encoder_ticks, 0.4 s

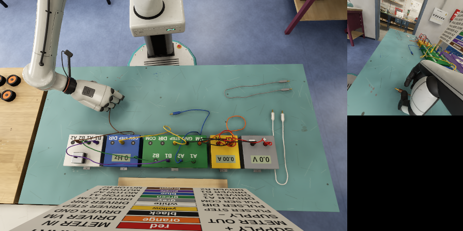R joints 34 42 83 -117 -94 102, 552 -188 19, -26 13 -96, 44 90 0, 4, tips 24 48 155, 25 86 157, 9 61 105, -14 57 94, -31 56 85. Torso joints 495. Base. Camera 933 100 774, -32 -2 -95, 8 100 -5
2435,2528,2996,722,977,3204,4,24,48,155,25,86,157,9,61,105,-14,57,94,-31,56,85,495,0,0,2048

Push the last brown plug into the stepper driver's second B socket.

2436,2542,2997,717,991,3190,4,24,48,155,25,86,157,9,62,105,-14,57,94,-30,56,85,495,0,0,2048
